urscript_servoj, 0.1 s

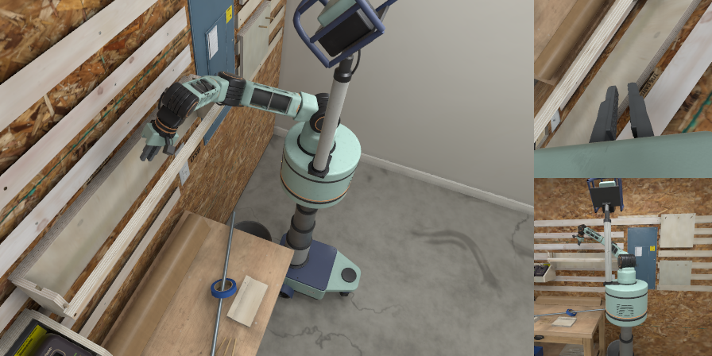R joints -24 71 116 68 -108 95 123, 441 610 787, 39 45 -80, 42 69 59, 13. Torso joints 540. Camera -110 1159 1642, 18 -59 -79, -93 -36 5
servoj([-0.4222, 1.2394, 2.0326, 1.1790, -1.8850, 1.6575, 2.1468])
rq_move(214)
set_torso([0.540])

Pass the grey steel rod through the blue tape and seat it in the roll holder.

servoj([-0.4218, 1.2401, 2.0324, 1.1812, -1.8849, 1.6575, 2.1487])
rq_move(224)
